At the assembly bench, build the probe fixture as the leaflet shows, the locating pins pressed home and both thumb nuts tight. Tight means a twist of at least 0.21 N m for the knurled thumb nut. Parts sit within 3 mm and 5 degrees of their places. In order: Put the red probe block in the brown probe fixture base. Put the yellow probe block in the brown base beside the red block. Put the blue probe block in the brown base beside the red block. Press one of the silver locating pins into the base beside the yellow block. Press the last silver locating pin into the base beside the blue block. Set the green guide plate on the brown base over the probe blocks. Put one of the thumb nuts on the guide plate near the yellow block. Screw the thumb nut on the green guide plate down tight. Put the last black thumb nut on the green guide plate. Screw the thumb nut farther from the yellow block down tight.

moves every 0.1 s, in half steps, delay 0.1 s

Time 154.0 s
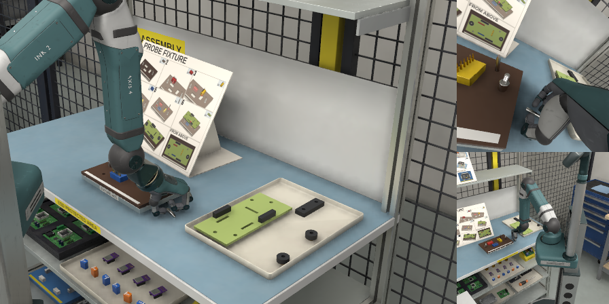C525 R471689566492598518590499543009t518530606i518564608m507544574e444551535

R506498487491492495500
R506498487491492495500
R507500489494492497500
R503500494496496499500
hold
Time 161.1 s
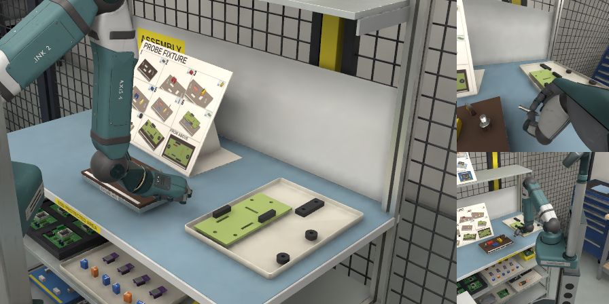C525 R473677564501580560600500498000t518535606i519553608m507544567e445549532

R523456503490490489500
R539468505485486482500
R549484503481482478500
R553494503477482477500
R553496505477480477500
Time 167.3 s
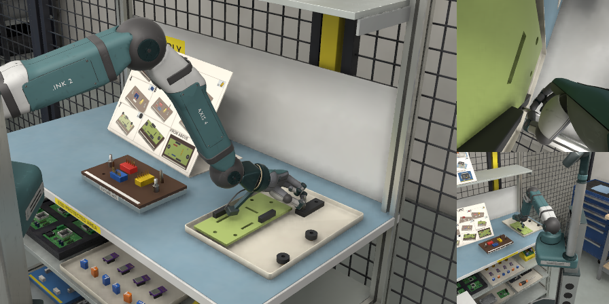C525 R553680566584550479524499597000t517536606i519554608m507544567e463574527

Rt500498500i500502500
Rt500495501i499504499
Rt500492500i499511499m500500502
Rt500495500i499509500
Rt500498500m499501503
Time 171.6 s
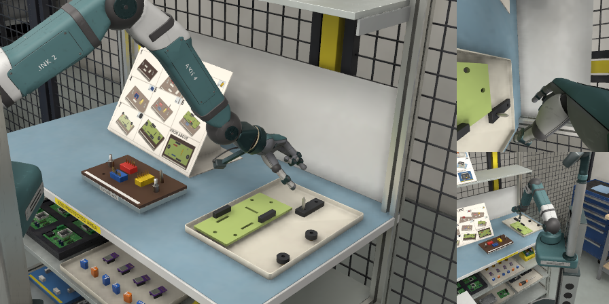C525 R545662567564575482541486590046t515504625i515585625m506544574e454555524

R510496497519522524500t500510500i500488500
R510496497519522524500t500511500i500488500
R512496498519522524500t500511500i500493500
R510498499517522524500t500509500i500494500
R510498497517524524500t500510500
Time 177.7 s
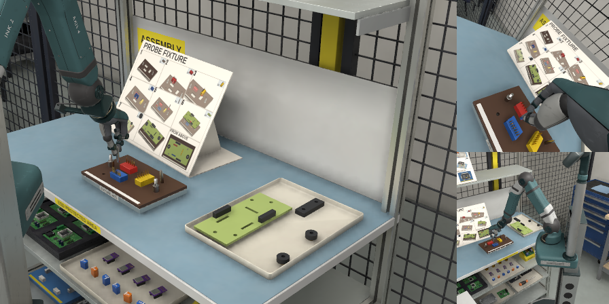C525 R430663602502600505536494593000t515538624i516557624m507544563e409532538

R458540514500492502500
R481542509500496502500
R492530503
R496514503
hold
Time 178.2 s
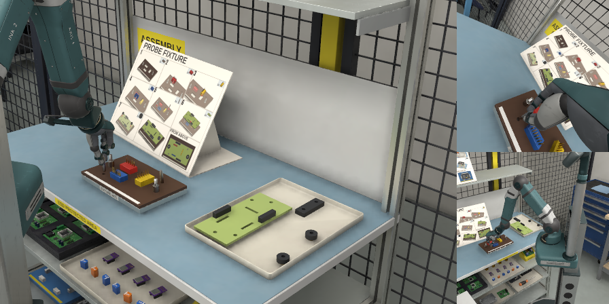C525 R425671604501600505532495594000t515538624i516557624m507544563e409537545

R500500500
hold
R500502500
R498506498500498498500
R498508498
R498510498
R500510500
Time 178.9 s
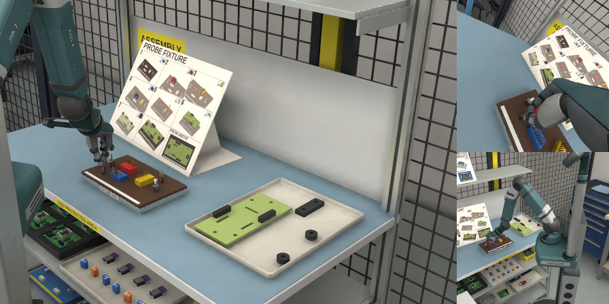C525 R424672604502600505531494595000t515538624i516557624m507544563e409538545

R500508500
R500506500
hold
R500504500
hold
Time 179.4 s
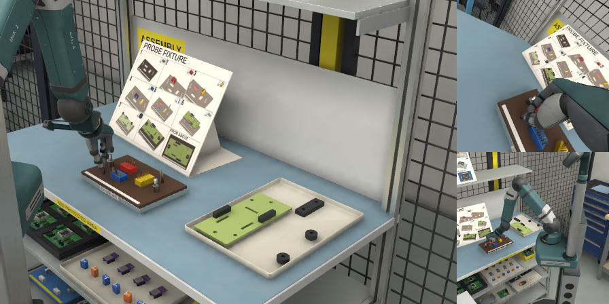C525 R424674604502600505531494595000t515538624i516557624m507544563e409539546

hold
R500506498t502509497i502490497m500501500
R500510498t502513496i502487496
R500512498i502486495
R500512500
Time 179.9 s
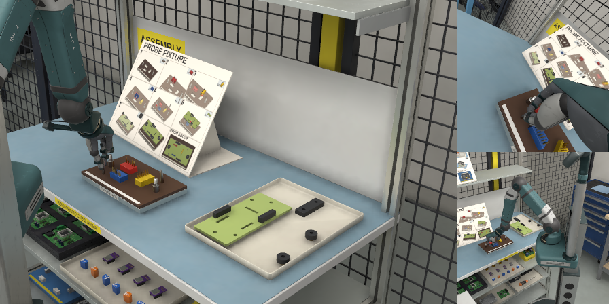C525 R424674604502600506531494595000t515539623i516556625m507545563e409540547

R500514498
R500514498
R500516498
R500514498
R501510496t499509496
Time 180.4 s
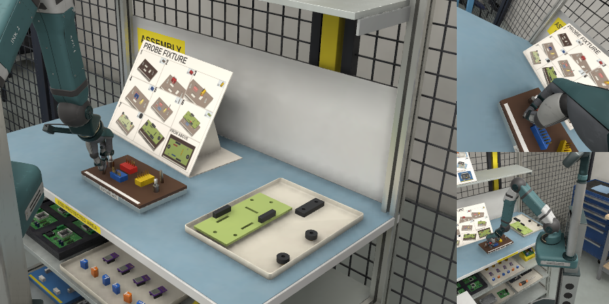C525 R424676604502600505531494595000t518543622i517551623m507545563e410541548

R501510496
Rm500500499
Rt497499502i499506502m500499511
R504500497t497499502
R504494499t497497501i499504501
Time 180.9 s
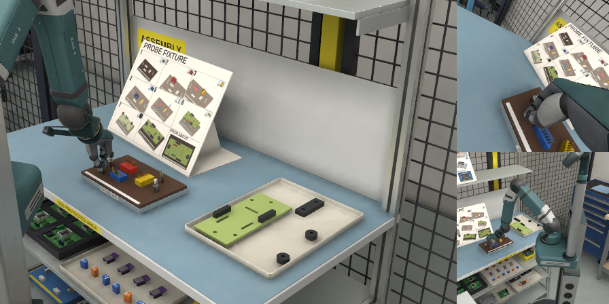C525 R424677604502600506531494595000t518543623i517554624m507544565e410542549

Rt498501498i501494498m500500502
R502496500t499509496i502487496m500500497
R500498500i502490497
Rt500511496i502490496m500500497
Rt500512496i502490496m500500497
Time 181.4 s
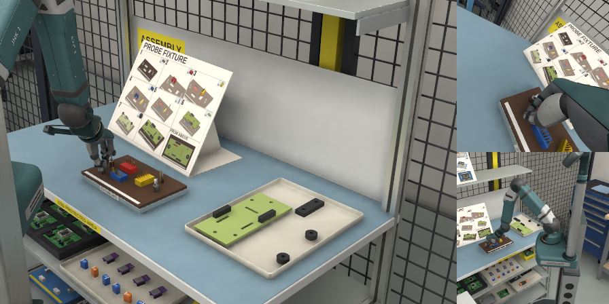C525 R424677604502600505531495595000t517541624i516555625m507544571e410541548

Rt500510496i501491496m500500497
R502502500t499508497i500493498m500500497
Rt498504498m500500497
R502504498i501495498m500500497
Rt498504499i501495498m500500497
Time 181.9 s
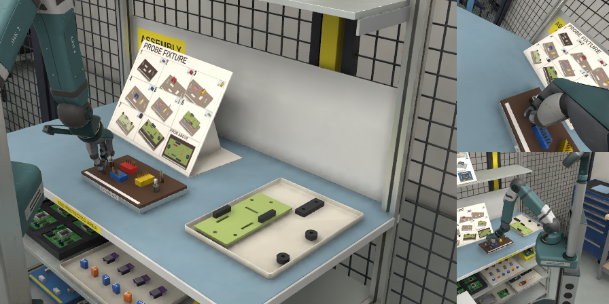C525 R424677604502600505531494595000t518543623i517553624m507544566e410541549

R502506498m500500497
Rm500501498
Rt497497501i499503501m499499510
Rt498500500i500499500m499499510
Rt499504498i501495498m500500504
Rm500500497
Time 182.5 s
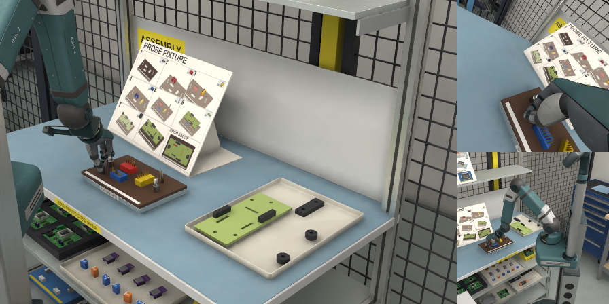C525 R424677604502600505531494595000t517542624i517555625m506543572e410542549

Rt499505498
Rm500500497
Ri500496499m500500497
Rm500500497
hold
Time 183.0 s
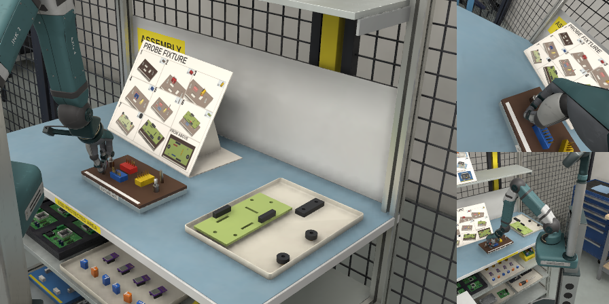C525 R424677604502600505531494595000t518542623i517554624m506543567e410542549

R502504500m500500497
hold
hold
R500504498m500501499
hold
hold
R502504500
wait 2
R502502500500498500500t499504499m500501500
R500500500t498502500i500497499m500500501
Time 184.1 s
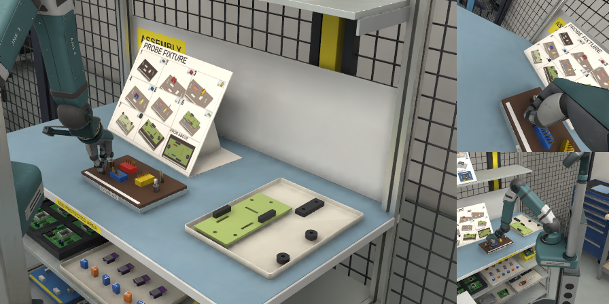C525 R424677604502600505531494595000t517542623i517554625m506544563e410542549

Rt498501500i500499500m500500502
R502500500500500500500m500499503
Rt499500500m500499503
R502502500i500500499m500500502
Ri500500499m500500499
Rt500499500i500501500
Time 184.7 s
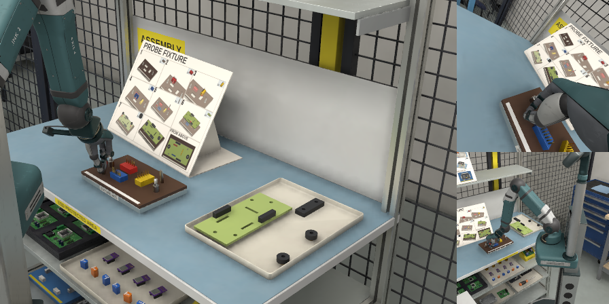C525 R424677604502600505531494595000t517541624i517554624m506544567e410542549

Rt500497500i500503501m500500498
Rt499496500i499505501
Ri499504500
hold
Rt500499500i500500499
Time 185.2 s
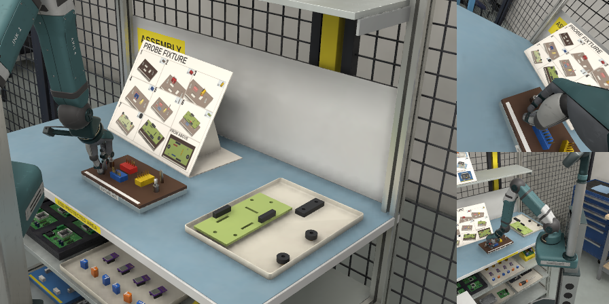C525 R424677604502600505531494595000t517538624i516558625m506544565e410542549

R500498500t500497500i500501500m500500502
R500494500t499497500i500501501m500500504
R502488500500502502500t499495500i499504501
R504484499501506504500
R506484499501510508500t499497500m500498504
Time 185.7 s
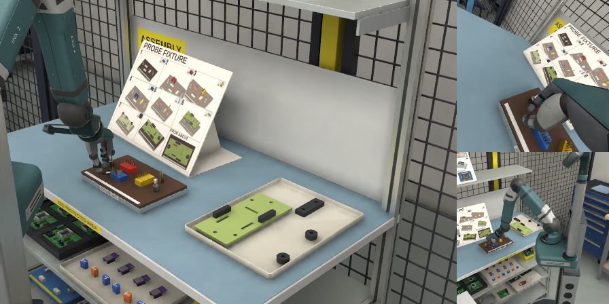C525 R424675604501600506533494594005t516533624i515562625m507544568e410540548

R506486499500518514500m500499504
R508486499500524518500
R510486499500526518500m500500502
R510488499502524518500m500500502
R508492499502520514500m500501502
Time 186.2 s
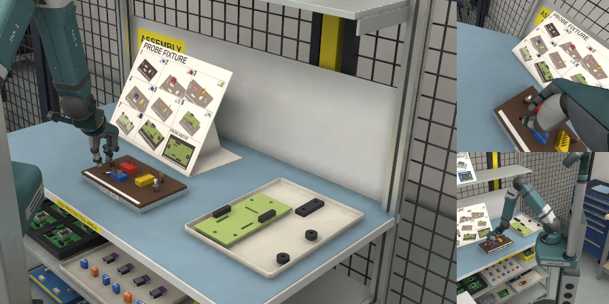C525 R426672604489599507549499587006t515531624i515563625m507543573e410538545

R506494499501512508500
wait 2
R500500500500500500500
hold
Rt500503500i501495500
R500500500500496498500
R500500500499492494500t500503500i501495500
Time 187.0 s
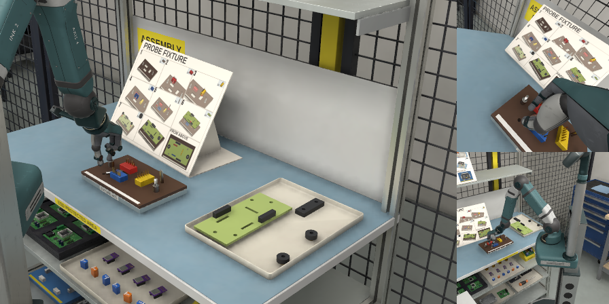C525 R426671604485598509555501583006t515532624i515562625m507544574e410537544

R500502500496484488500t500503500i500495500
R500502500496476482500t500503500i500495500
R500502502495472480500t500503500i501495500
R500502502495472478500t500503501i501495500
R502502500495470478500t500503501
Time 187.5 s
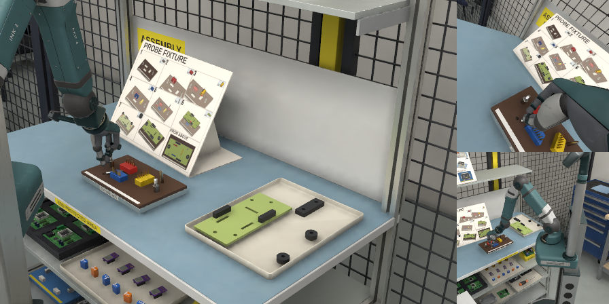C525 R427671604495600505542498591000t515537624i516554626m507544574e410537544

R502502500495470478500t500504500
R500504500495472478500t500502499i500498499
R500506500497472478500t500506498i500497499m500500499
R500510500497476480500t500505499i500498500m500500498
R500514500496480484500
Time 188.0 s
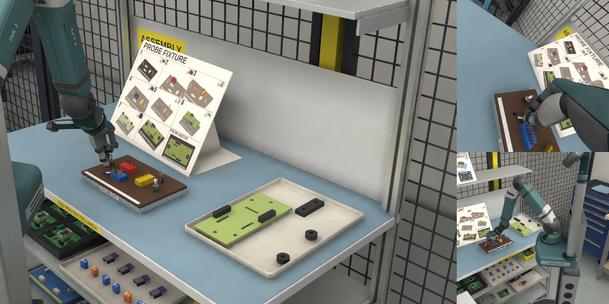C525 R428672604514599502516496599000t515538625i517549625m507544574e410538545

R500518500t500507499i500496499m500500498
R500520500499496496500m500500497
R500514500
Rt501505498m500500498
Rt501504498
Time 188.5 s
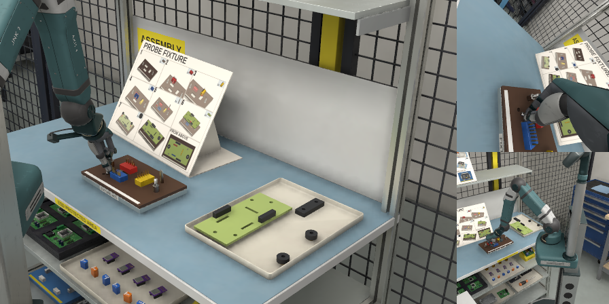C525 R428676604521598502506497600000t515541625i517552626m507544570e410541548

Ri501496498
Rm500500499
R498502500500500500500i501496499
R498504502
R498504502t500503499
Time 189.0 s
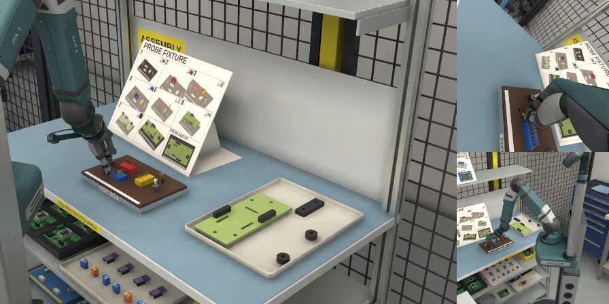C525 R428677604521598502506497600000t515541624i517552626m507544569e410541548

R500504502
R500504500
Ri500497499
Rt501507498i501494498m500500499
Ri502491497m500500498
Ri501494498
Rt501506498i500496498m499500500
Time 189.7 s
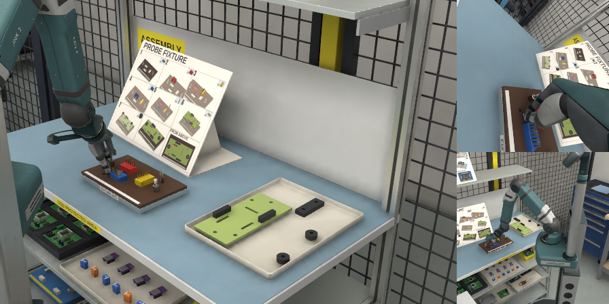C525 R428677604521598502506497600000t515540624i518550625m507544567e410542549

Rt501507498i500495498m500500501
R496502499500498500500t501505499i500497499m500500502
R492502497t501505499i500498500m500500503
R490502497500498500500t501505499i500499500m500500503
R490502497500498500500t502509498i501494498
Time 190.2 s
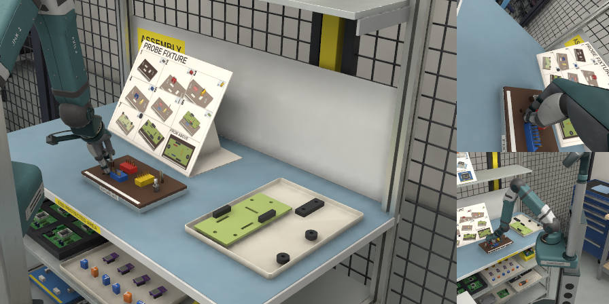C525 R427677604521598502505497600000t514539625i517551625m506544570e410542549

R488502498500496500500t502509497i502490496m500500498
R486502500m500500497
R484502500500496500500m500500497
R484502502500496500500i500494498m500500497
R484500502500496500500t502507498
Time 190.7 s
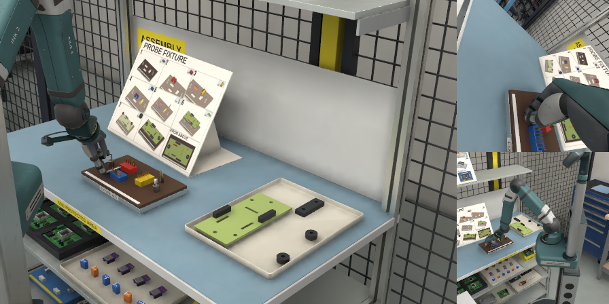C525 R424678603521598502502497600000t513541624i518550625m506544568e409542549

R482498502500496500500t502508498m500501498
R482498502500496500500
R482500502500496500500t502507498i501494498
R482500500500496500500t502506498i501495498m500500501
R482500500500496500500m500499502
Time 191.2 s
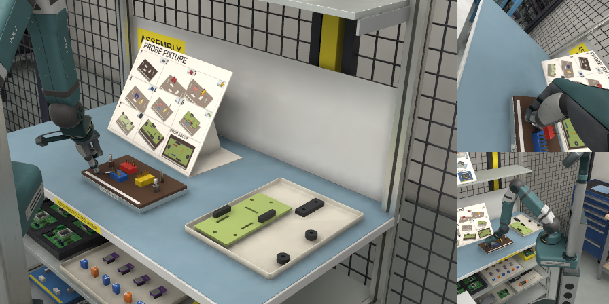C525 R419678604521598503499497600000t513541625i517550625m506545565e406542550

R482500500500496500500t502505499i500496499m500499502
R484500502i501496499
R490500501500498500500m500500501
Rt502504498
Ri501497499m500500501
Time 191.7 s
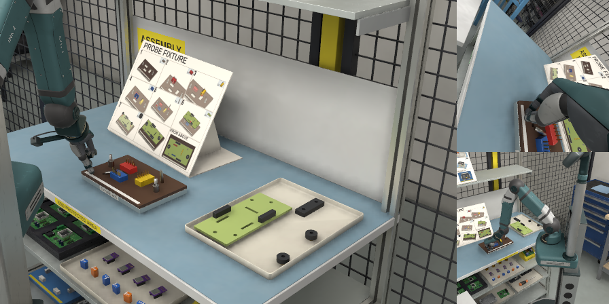C525 R416678604521598504496497600000t513541625i517551626m506544568e404541550

Ri500497499m500500501
Ri500497499
Rt502503499i500499499m500500501
Rm500500501
Rt501503499m500500501
Rt501503499i500501500m500500502
hold
Rm500500502
Rm500500501
hold
hold
hold
Ri500502500
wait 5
Rt501503498i500502500
hold
hold
R500486500t501504499i501501500m500500499
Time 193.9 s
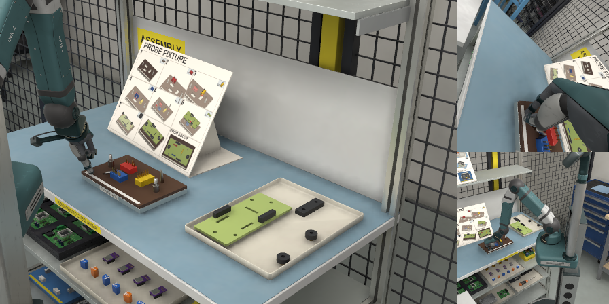C525 R416678604521598504496497600000t514538624i518549625m506544571e404541550

R504472499t501500500i500506501
R516464500501494492500t501491500i499516502m500500501
R530464500500488486500t500484500i498521501m500500503
R542468500499484478500t500486500i497522500m500500503
R549472501501482476500i498511499m500500502
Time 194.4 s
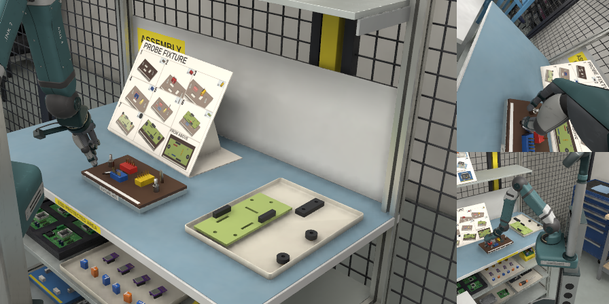C525 R422669604530595506489498599016t514525624i517568626m506544573e405536544

R542480500499486480500t501498500i499503499
R530486500500492486500
R516494498499496492500
R506498499
Rt500501500i499499500
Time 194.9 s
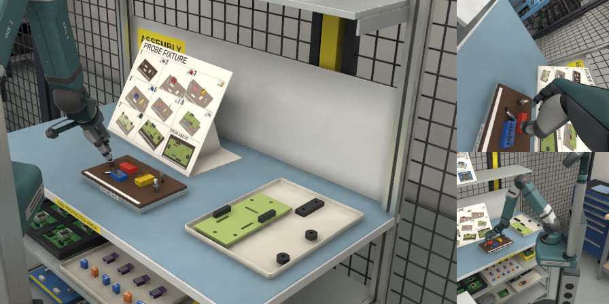C525 R428666604540591508481500598020t515523624i516571625m506544574e407534542

R500500500500500500500
hold
Rt500497501i499505501
Rt500486502i499517502
Rt500474501i500525500
Rt501471499i501526498
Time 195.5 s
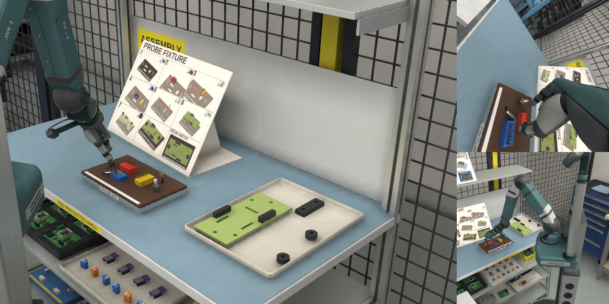C525 R428666604540591508481500598033t515515625i514582627m506544574e407534542

Rt500478497i501519496
hold
Rt500495499
hold
hold
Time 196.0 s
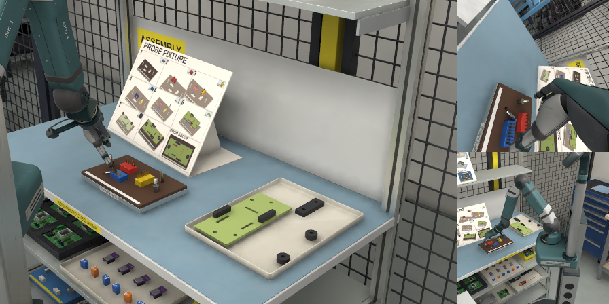C525 R428666604540591508481500598070t515488623i515602625m506544574e407534542

Rt500512501i500489500
Rt500514501
Rt500513500i500490498
Rt500509497i500490487
Rt501510491i501488483
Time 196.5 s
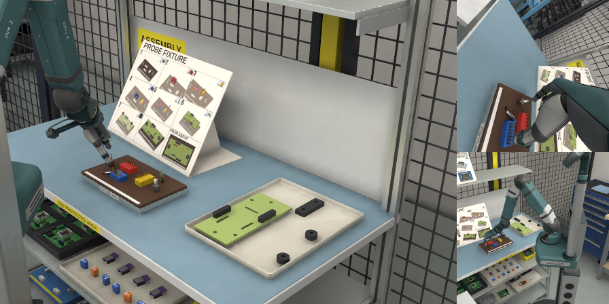C525 R428666604540591508481500598049t515502624i515589624m506544574e407534542

Rt501512484i501490486
Rt500509486i501490494
Rt500510491i501490499
Rt501510496i502487499
Rt501510498i501494499
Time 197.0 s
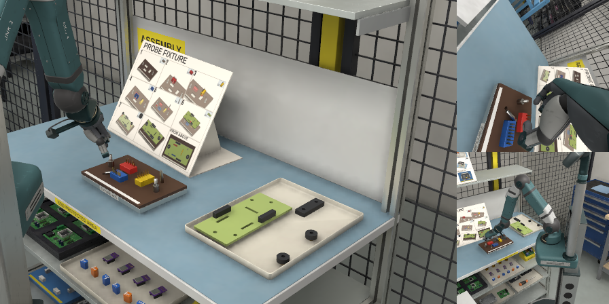C525 R428666604540591508481500598020t516521607i517568608m506544574e407534542

Rt501509500i501495500
Rt501506500i500497500
Ri500499500
Rt499497499i500497499m500500499
Rt499500500i500499500m500500501
